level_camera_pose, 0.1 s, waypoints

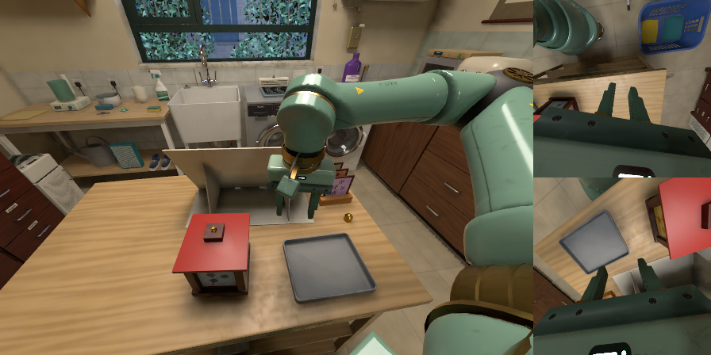R 60 296 266, 1 100 0, -99 1 13, 54. L -423 227 -26, 0 100 1, -98 0 20, 24. Base. Head -31 38. Camera 502, 0 62 79, 100 0 0
R515574317501600500401501513054 L394557244500600501402500520024 B500500500 E500500

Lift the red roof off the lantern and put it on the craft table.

R502570313500600500401500512054 L394557244501600501402500519024 B500500501 E503501
